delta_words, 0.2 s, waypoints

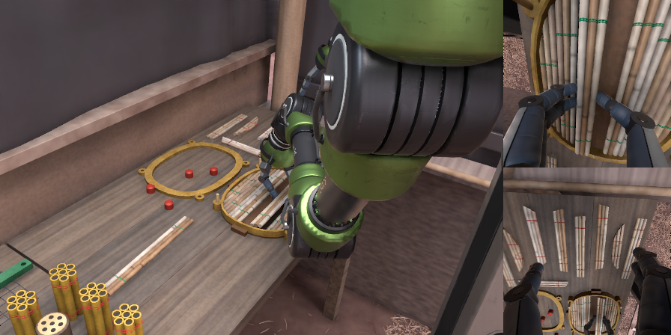R 250 513 1254, 0 100 0, 90 0 -43, 126, tips 0 -75 146, 12 74 147, -12 74 147. L 112 646 917, 17 98 -10, -83 20 52, 26, tips 0 21 145, 12 -22 146, -12 -21 146. Base. Camera 675, 3 53 85, 100 -5 0

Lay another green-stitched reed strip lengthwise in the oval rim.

R right 0 tipaway 0 L down 4 tipaway 0 open 7t500504500i500496500m500496500 B500500500
